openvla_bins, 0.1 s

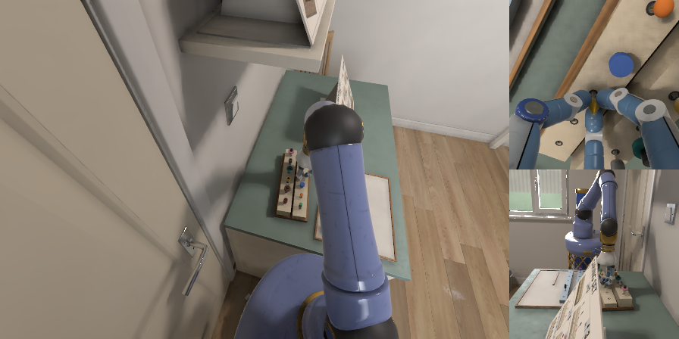R 200 19 883, 1 58 81, -98 -15 12, 6, tips 0 -12 146, 10 5 147, -10 5 147. Base. Camera 782, 0 -60 -80

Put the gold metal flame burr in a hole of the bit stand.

128 128 128 128 128 128 18 128 126 128 130 129 129 126 129 129 128 128 128
